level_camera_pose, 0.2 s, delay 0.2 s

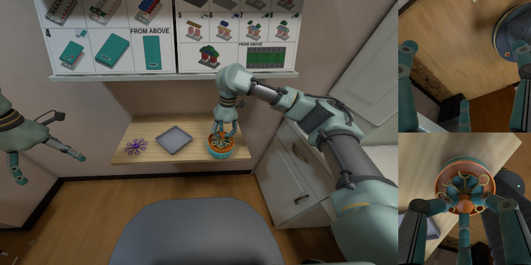R 101 406 411, 1 100 -1, 8 -1 -100, 23, tips 0 -19 145, 18 9 146, -18 9 146. L -467 364 248, 0 100 0, 100 0 5, 142, tips 0 82 147, 71 -41 147, -71 -41 147. Base. Head -3 44. Camera 514, 0 70 72, 100 0 0
R525602353501600499508499400023t500500500i500500500m500500500 L383591312500600500600500505142t500500500i500500500m500500500 B500500500 E500500

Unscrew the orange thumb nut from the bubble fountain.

R525601353501600499590499456008t500513494i482491489m518491490
